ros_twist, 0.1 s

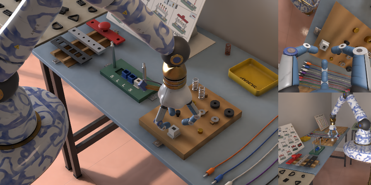R 421 -261 79, 1 0 -100, 100 -2 1, 39, tips 0 -27 133, 24 14 133, -24 14 133. Base. Camera -204 -871 988, 47 57 -67, 74 -67 -5

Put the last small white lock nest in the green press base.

twist: {linear: {x: 0.007, y: 0.008, z: -0.050}, angular: {x: 0.00, y: 0.00, z: 0.00}}
gripper: {position: 0.039}
thumb: {thumb_x: 0.000, thumb_y: 0.000, thumb_z: 0.000}
index: {index_x: 0.000, index_y: 0.000, index_z: 0.000}
middle: {middle_x: 0.000, middle_y: 0.000, middle_z: 0.000}
cmd_vel: {linear: {x: 0.000, y: 0.000}, angular: {z: 0.00}}
